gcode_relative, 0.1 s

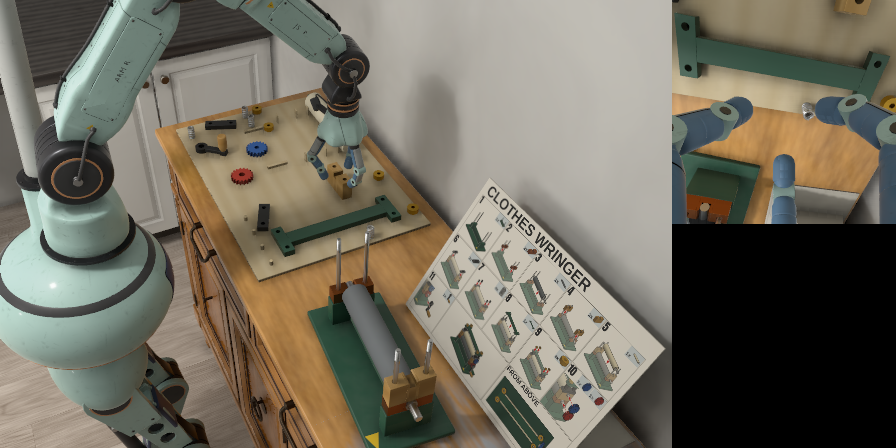R 476 -42 163, -1 1 -100, 94 -35 -1, 51, tips 0 -33 146, 29 17 146, -29 17 146. Base. Camera -50 -1070 1061, 33 67 -67, 90 -44 1

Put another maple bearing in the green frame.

G91 G1 X12.1 Y22.3 Z-10.7 A-0.2 B-0.2 C3.6 S50.6
